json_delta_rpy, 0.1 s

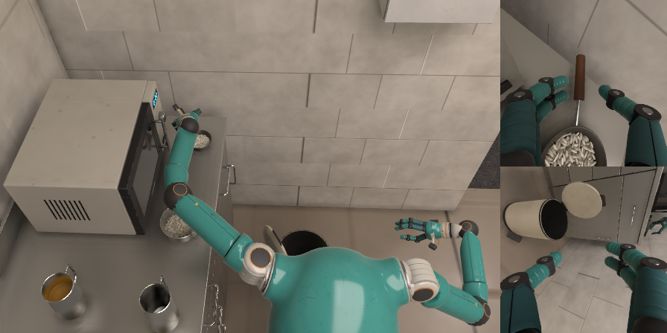R 419 -313 705, 19 88 -43, 8 42 90, 59, tips 0 -39 146, 12 38 147, -12 38 147. L 766 546 955, 78 22 -59, 48 -81 33, 41, tips 0 29 145, 12 -28 146, -12 -28 146. Camera -552 185 2309, 62 5 -78, 5 -100 -3

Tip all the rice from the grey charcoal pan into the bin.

{"left": {"position": {"x": 1.3, "y": 0.0, "z": -3.1}, "rotation": {"roll": -0.2, "pitch": -0.1, "yaw": 0.0}, "grip": 0.29}}
